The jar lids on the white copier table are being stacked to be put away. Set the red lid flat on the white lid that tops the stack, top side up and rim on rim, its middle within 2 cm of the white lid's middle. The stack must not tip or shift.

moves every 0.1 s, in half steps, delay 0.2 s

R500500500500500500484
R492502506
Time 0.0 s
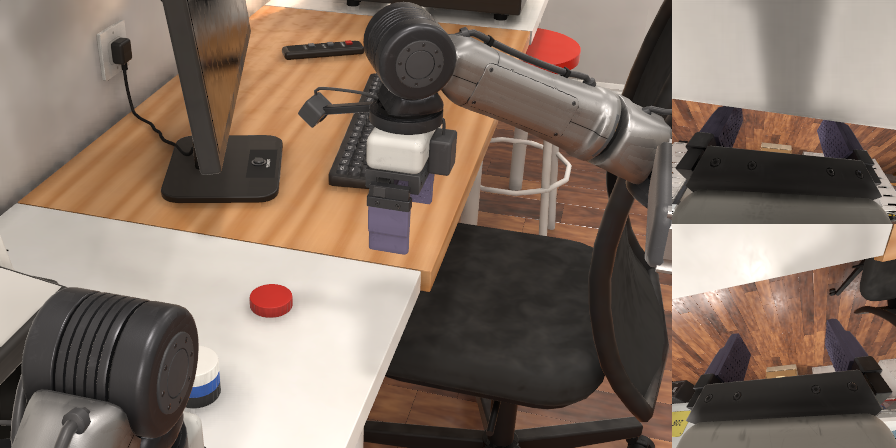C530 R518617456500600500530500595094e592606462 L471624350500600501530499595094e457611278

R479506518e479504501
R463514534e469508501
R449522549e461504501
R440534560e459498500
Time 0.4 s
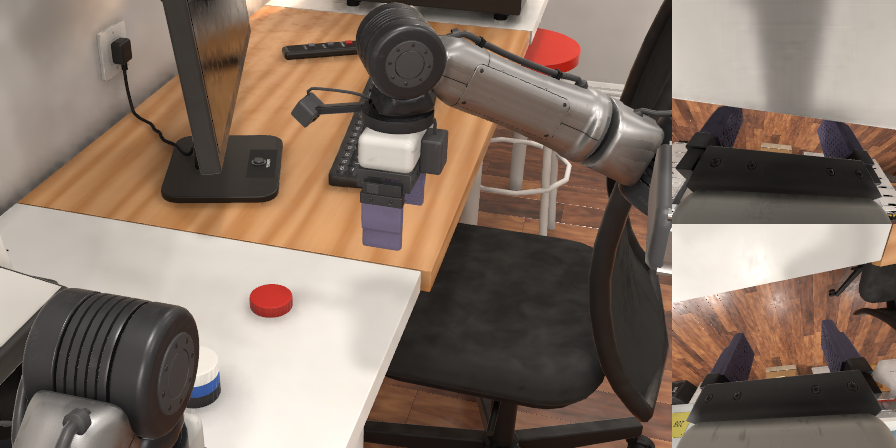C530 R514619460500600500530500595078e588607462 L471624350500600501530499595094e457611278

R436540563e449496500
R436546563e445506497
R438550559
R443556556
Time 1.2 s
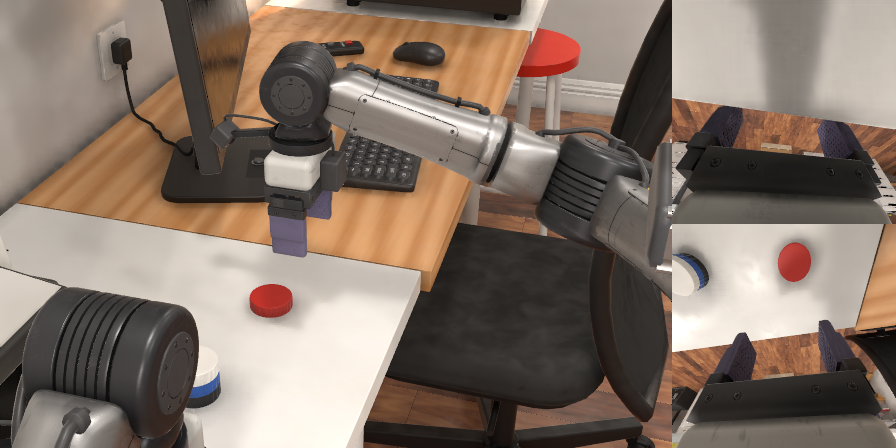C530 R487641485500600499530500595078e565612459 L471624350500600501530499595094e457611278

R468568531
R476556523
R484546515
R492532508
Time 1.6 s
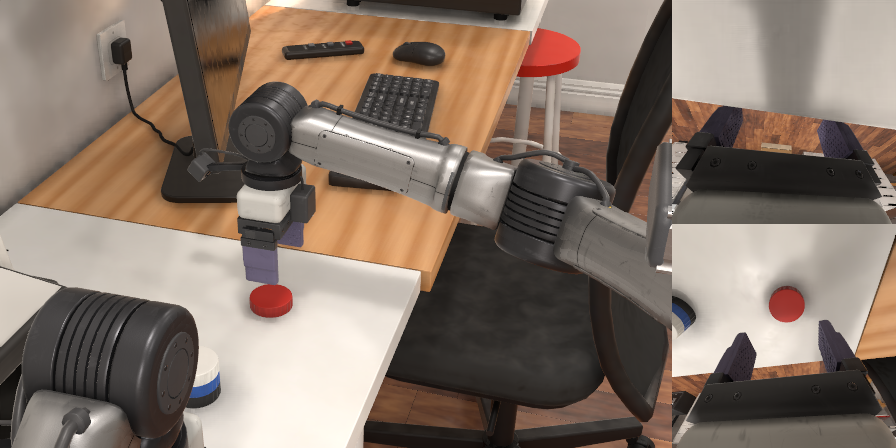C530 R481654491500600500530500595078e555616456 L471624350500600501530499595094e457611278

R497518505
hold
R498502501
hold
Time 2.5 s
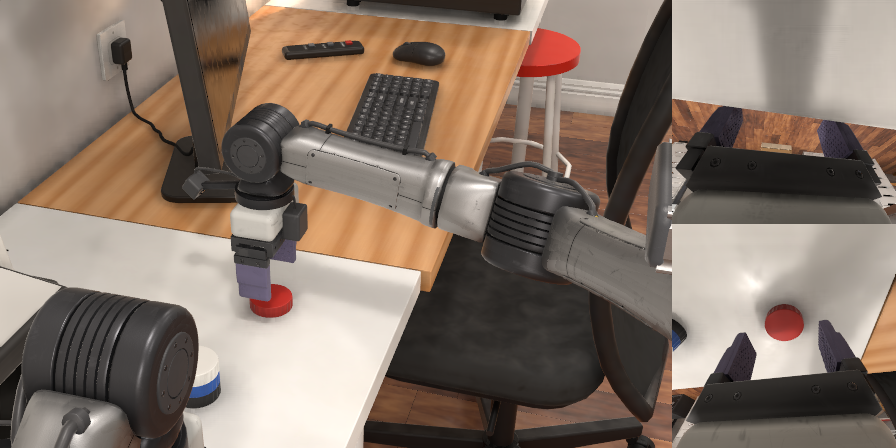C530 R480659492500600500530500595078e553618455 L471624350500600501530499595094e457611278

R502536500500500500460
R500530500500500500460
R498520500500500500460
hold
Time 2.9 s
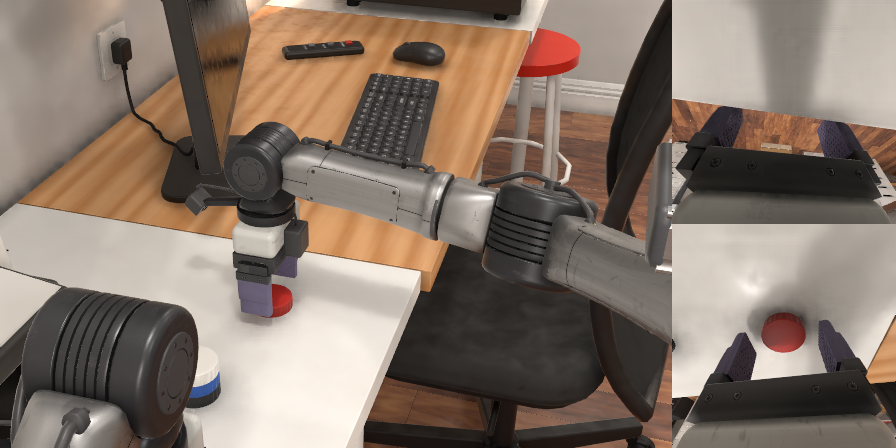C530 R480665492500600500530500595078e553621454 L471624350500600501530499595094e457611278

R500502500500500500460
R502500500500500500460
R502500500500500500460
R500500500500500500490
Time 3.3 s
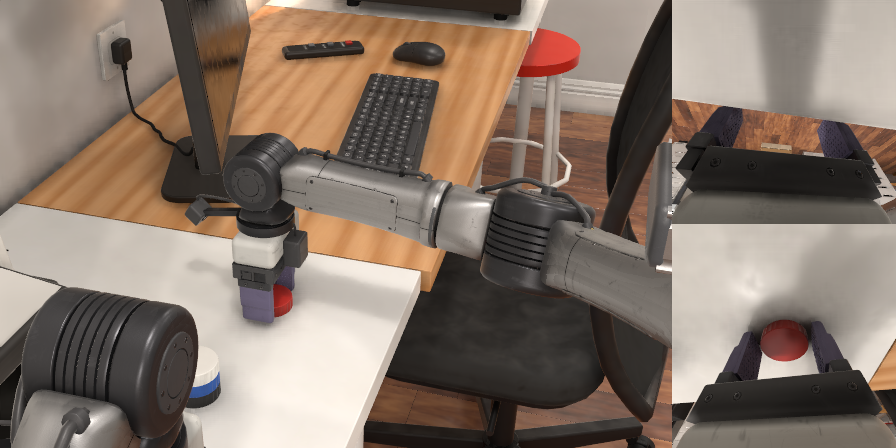C530 R480667492500600500530500595053e553622454 L471624350500600501530499595094e457611278

R500500500500500500490
R500500500500500500490
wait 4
R499484498
R498466493
R492448482
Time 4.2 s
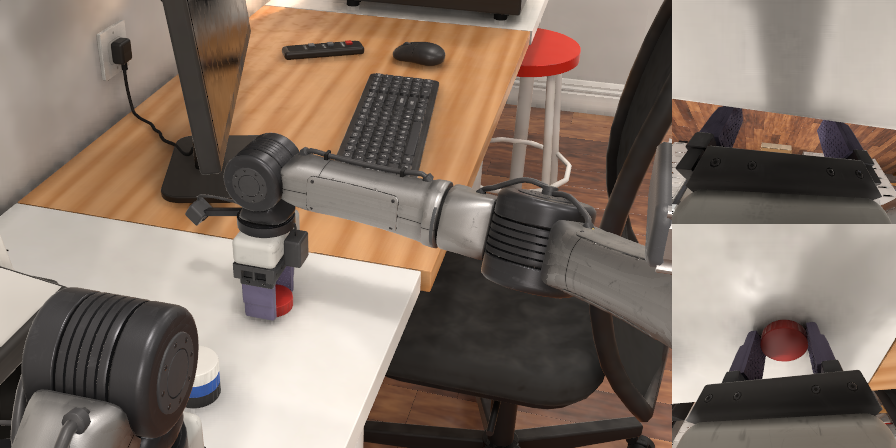C530 R480667492500600500530500595052e553621454 L471624350500600501530499595094e457611278

R486438466
R476438445
R470448429e492488500
R464462419e483492496
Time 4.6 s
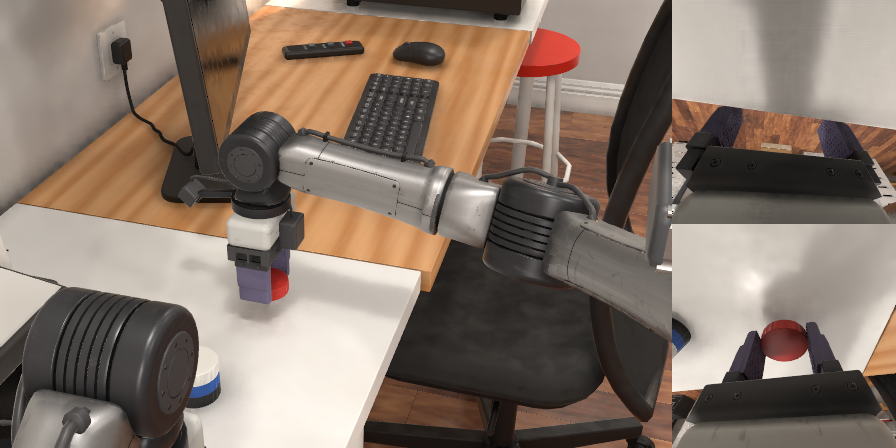C530 R477654485500600500531500595052e553618455 L471624350500600501530499595094e457611278

R461474414
R459488412
R461500413
R467510422
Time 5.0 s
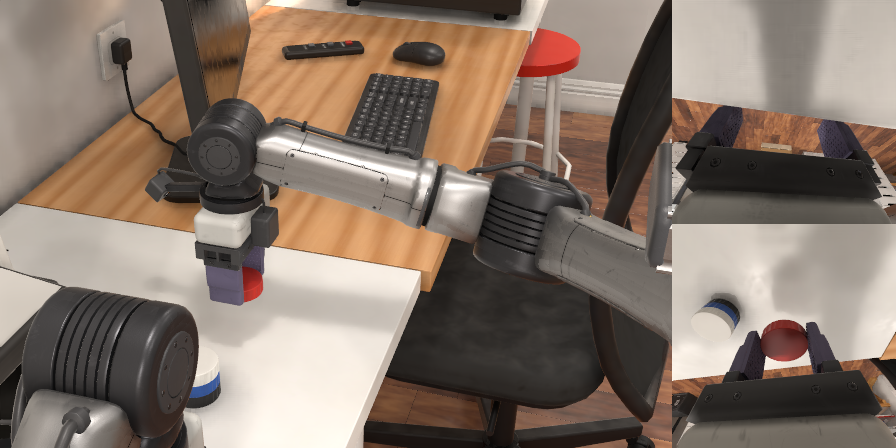C530 R470648470500600500531500595052e549618453 L471624350500600501530499595094e457611278

R472516436
R478518454
R483516467
R492512482
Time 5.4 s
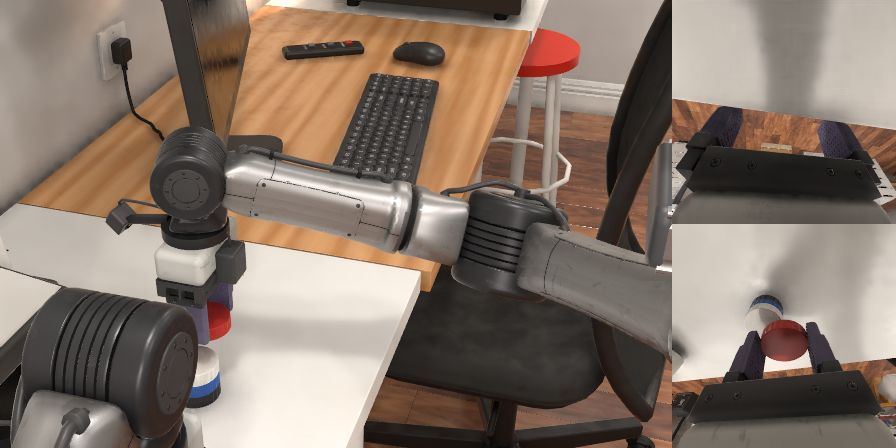C530 R464650454500600500530500595052e543622450 L471624350500600501530499595094e457611278

R496508491500500502500
hold
hold
R500500500
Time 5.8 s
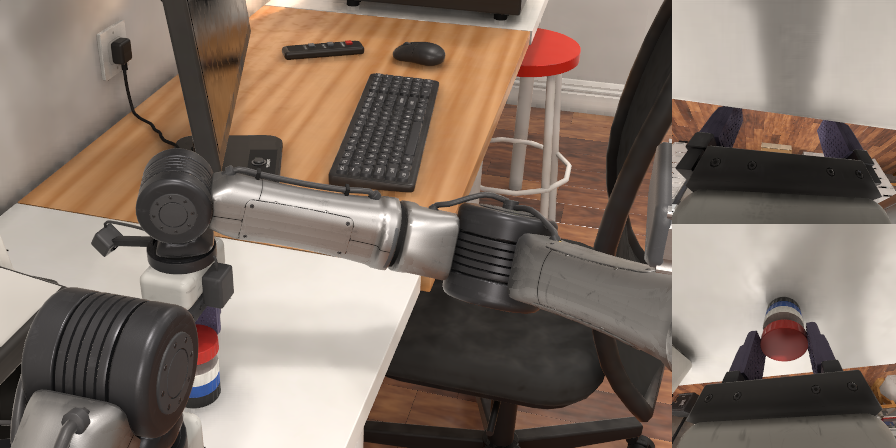C530 R462653451500600500531500595052e543623449 L471624350500600501530499595094e457611278

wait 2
R500502500
R500508500
R500512498500500498500
R500512498
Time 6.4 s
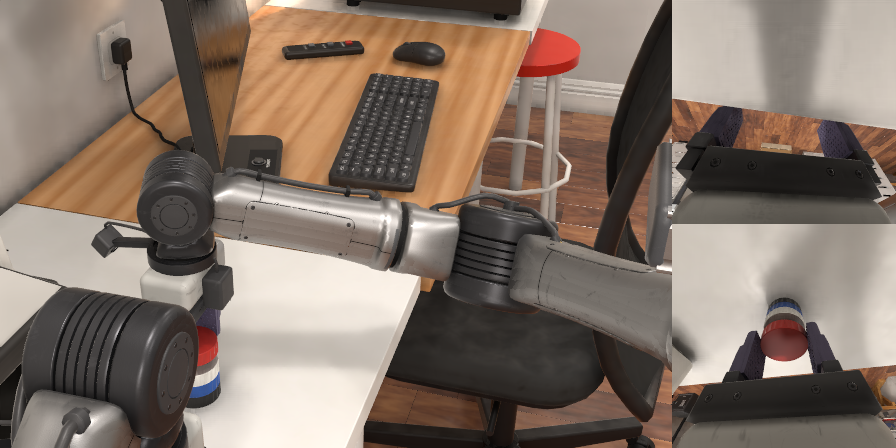C530 R462653451499600500530500595052e543623449 L471624350500600501530499595094e457611278

R500510500
hold
R500504500
R500504500
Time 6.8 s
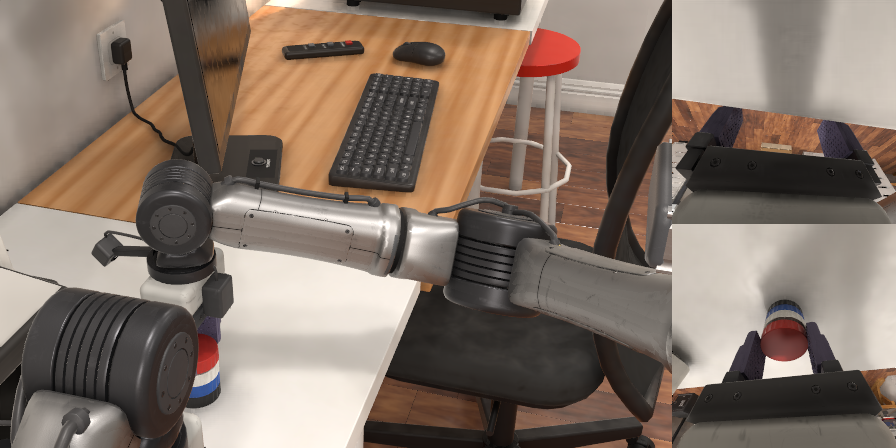C530 R462656451500600500530500595052e543624448 L471624350500600501530499595094e457611278

R500504500
hold
R500504502
hold
R500500500
hold
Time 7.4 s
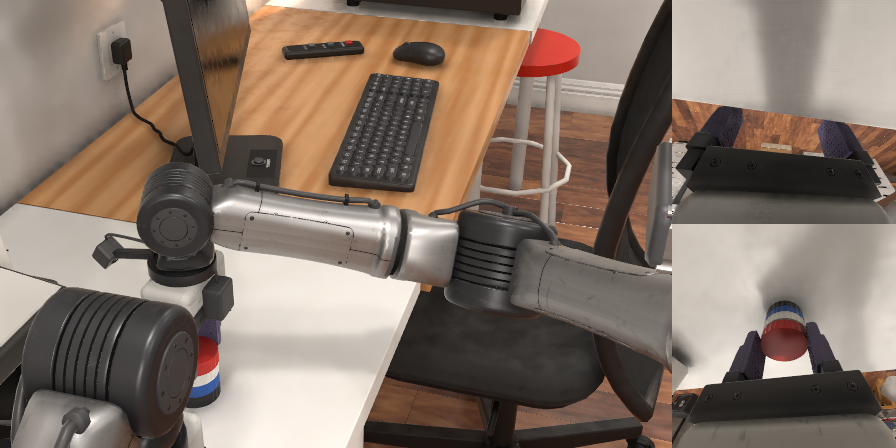C530 R462656451500600500530500595052e543625448 L471624350500600501530499595094e457611278

hold
hold
hold
hold
R500500500500500500520
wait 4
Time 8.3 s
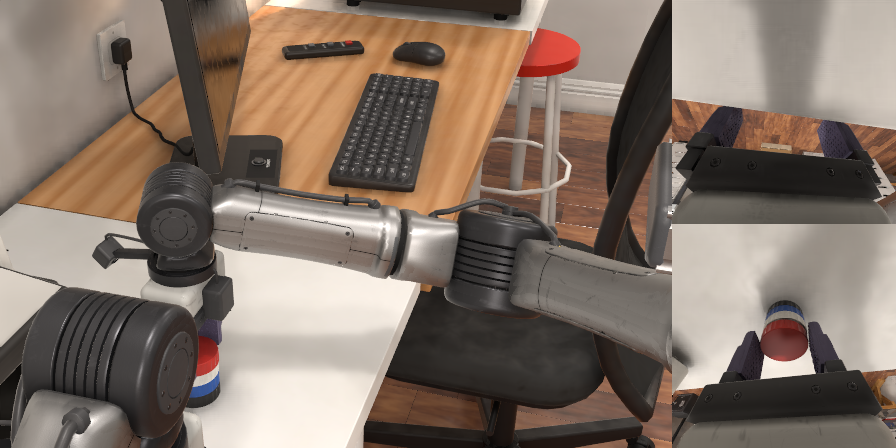C530 R462656451500600500530500595070e543625448 L471624350500600501530499595094e457611278

hold
R502498500500500500522
R502484500
R503468503
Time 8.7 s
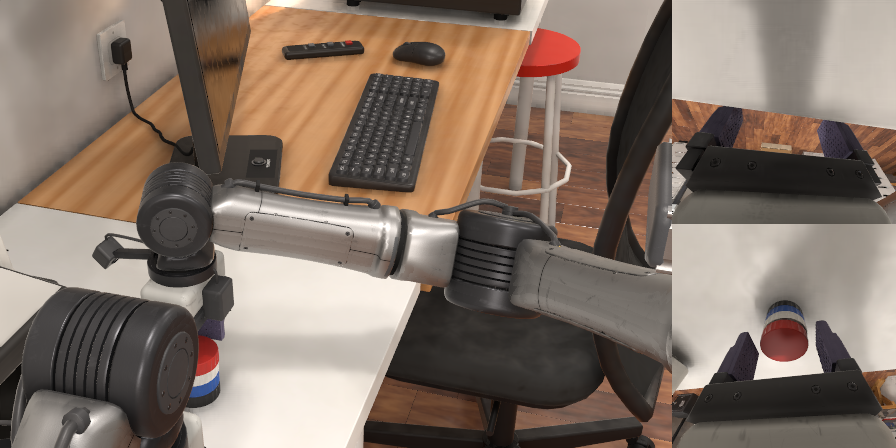C530 R462656451500600500530500595081e543624448 L471624350500600501530499595094e457611278

R512446503
R524432502e519456523
R540424504e537434536
R552428506e546428538
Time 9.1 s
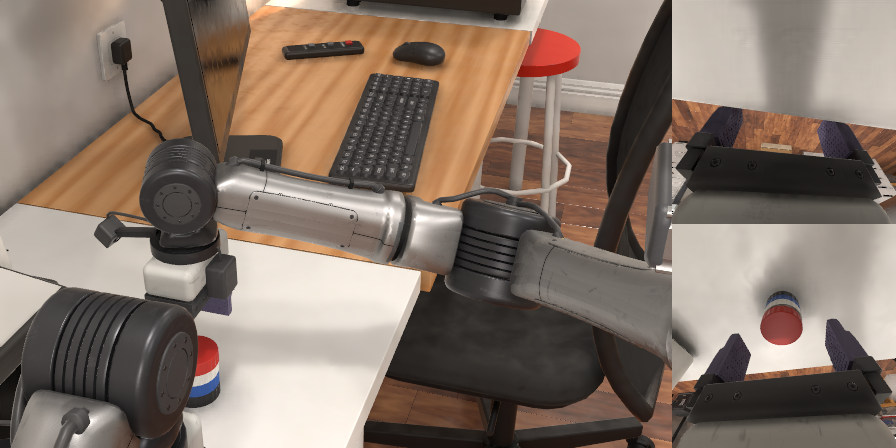C530 R465646451500600500530500595094e544619451 L471624350500600501530499595094e457611278

R561438504e554448532
R563448503e557462526
R555462503e553468521
R542476506e542478514
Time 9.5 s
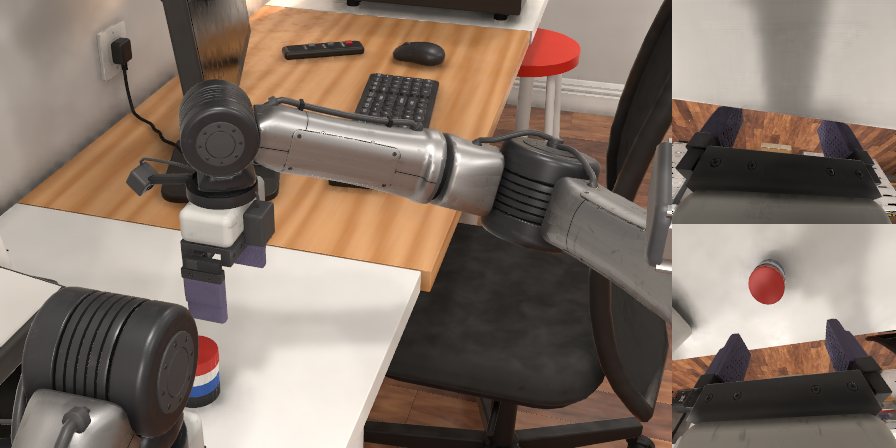C530 R476632452500600500530500595094e556608458 L471624350500600501530499595094e457611278

R522488503e521488507
R506496501
R500500500
hold
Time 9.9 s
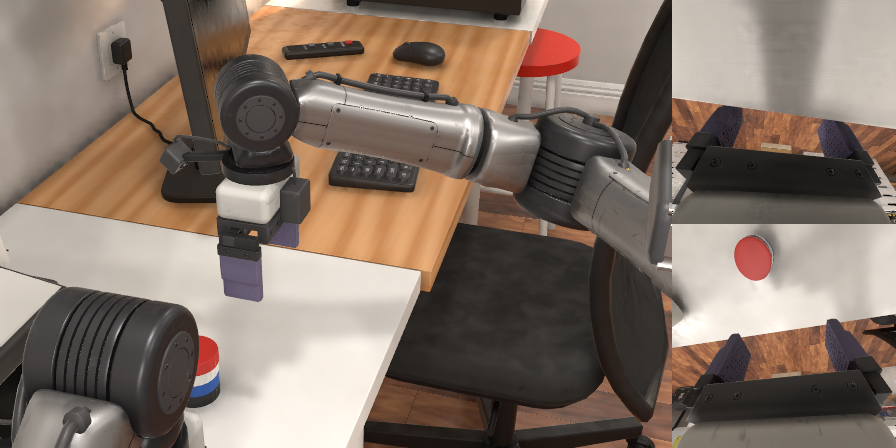C530 R482629453500600500530500595094e561604460 L471624350500600501530499595094e457611278

hold
hold
hold
hold
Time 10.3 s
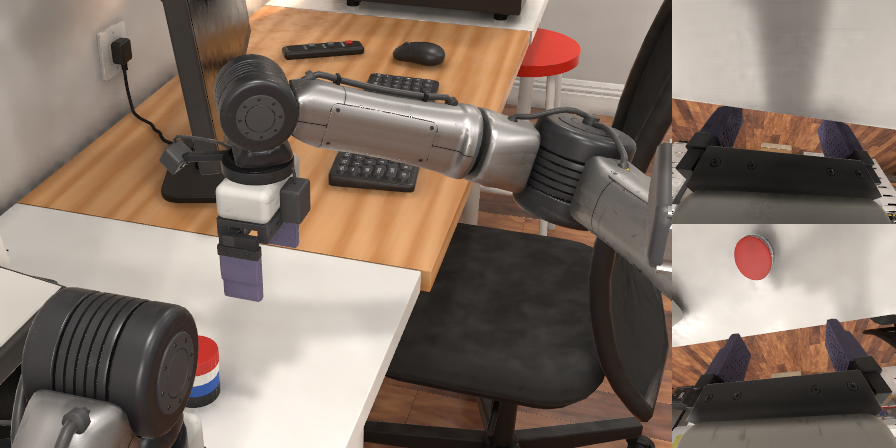C530 R482629453500600500530500595094e561604460 L471624350500600501530499595094e457611278

hold
hold
hold
hold
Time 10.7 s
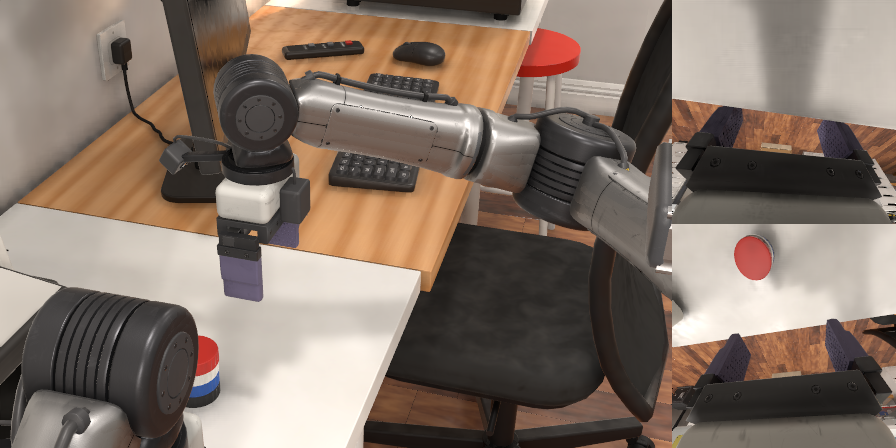C530 R482629453500600500531500595094e561604460 L471624350500600501530499595094e457611278

done
